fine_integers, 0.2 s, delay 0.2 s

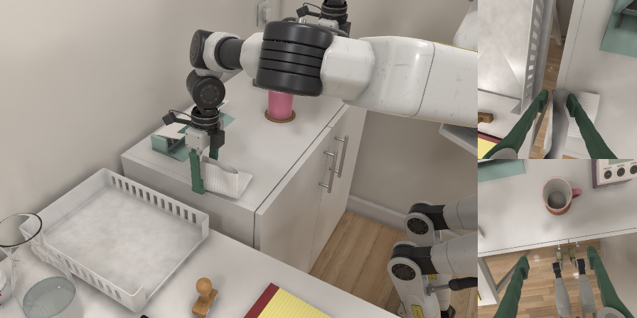R 511 46 983, 0 0 -100, 0 -100 0, 124. L 648 440 820, 0 10 -100, 4 -99 -10, 41. Camera 170 1058 1469, 42 -68 -60, -85 -52 0
51062,4586,98326,31413,1,10,12400,64770,43984,81958,-30440,-547,-2,4054

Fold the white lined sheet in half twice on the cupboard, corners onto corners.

51070,4555,98322,31416,-2,11,12400,64709,44560,81743,-30354,-535,6,3990
